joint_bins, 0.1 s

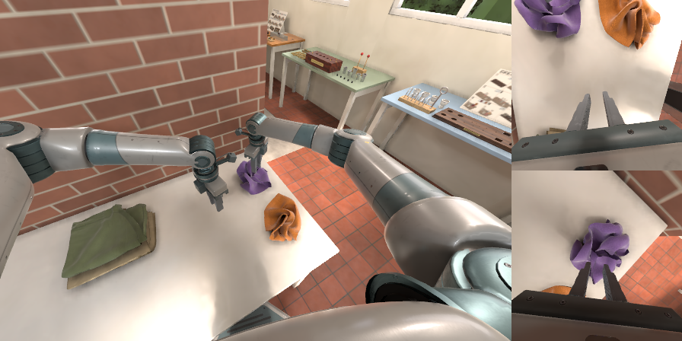R joints 68 24 -81 68 70 -81 -1, 728 -184 913, 4 0 -100, 69 -72 3, 30. L joints 88 19 -107 108 82 -74 28, 519 24 992, 0 0 -100, -89 -46 0, 30. Torso joints 858. Base. Head -15 48. Camera 134 -21 1581, 64 -17 -75, -26 -97 0

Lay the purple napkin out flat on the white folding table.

127 126 130 123 128 128 138 59 128 128 128 128 128 128 128 60 128 128 128 128 128 128
